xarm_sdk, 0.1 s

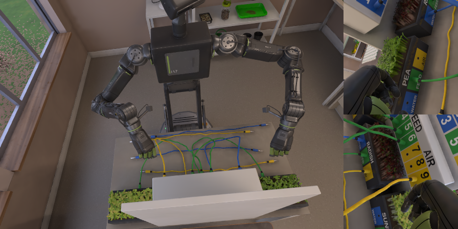R 491 -210 230, 19 -19 -96, 76 65 2, 12, tips 18 28 106, 18 66 108, 6 44 74, -10 40 66, -21 40 59. L 510 390 141, 20 18 -96, -75 66 -3, 12, tips 17 -28 107, 17 -66 108, 6 -43 74, -10 -41 66, -22 -39 60. Base. Camera 830 -43 1035, -56 -4 -83, 7 99 -10
right.set_servo_cartesian([490.5, -210.4, 230.3, 178.6, 15.7, 130.3])
right.set_gripper_position(108)
right.move_thumb(17.7, 27.6, 106.3)
right.move_index(17.6, 66.0, 107.8)
right.move_middle(6.5, 43.5, 74.2)
right.move_ring(-10.2, 40.2, 66.2)
right.move_little(-21.2, 39.6, 59.4)
left.set_servo_cartesian([509.7, 389.7, 141.2, -178.2, 15.8, -131.2])
left.set_gripper_position(105)
left.move_thumb(17.1, -27.8, 106.8)
left.move_index(17.4, -66.0, 107.6)
left.move_middle(6.4, -43.2, 74.3)
left.move_ring(-10.0, -40.7, 65.6)
left.move_little(-21.6, -39.2, 59.6)
base.move(0.0, 0.0, 0.0)

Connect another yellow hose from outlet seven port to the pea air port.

right.set_servo_cartesian([491.2, -230.7, 210.0, 178.9, 13.5, 121.4])
right.move_thumb(17.8, 27.5, 106.3)
right.move_index(17.6, 65.8, 107.8)
right.move_middle(6.5, 43.3, 73.9)
right.move_ring(-10.2, 40.1, 66.1)
right.move_little(-21.7, 39.6, 58.8)
left.set_servo_cartesian([507.1, 400.4, 136.6, -178.8, 13.3, -122.6])
left.move_thumb(17.2, -27.3, 106.6)
left.move_index(17.3, -66.6, 107.2)
left.move_middle(6.1, -43.5, 74.2)
left.move_ring(-10.1, -40.7, 65.4)
left.move_little(-21.1, -39.4, 58.7)
base.move(0.2, -0.1, 0.0)
